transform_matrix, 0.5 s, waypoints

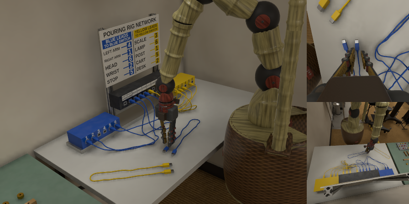R 448 64 43, 0 -1 -100, 99 -14 0, 22. Base. Camera -66 1212 864, 40 -80 -44, -90 -42 -6
matrix: 0.141 0.990 -0.001 0.448 0.990 -0.141 -0.008 0.064 -0.008 0.000 -1.000 0.043; gripper: 0.022
base: 0.000 0.000 0.000

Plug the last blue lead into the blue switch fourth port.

matrix: 0.107 0.994 0.001 0.449 0.994 -0.107 0.000 0.068 0.000 0.001 -1.000 0.039
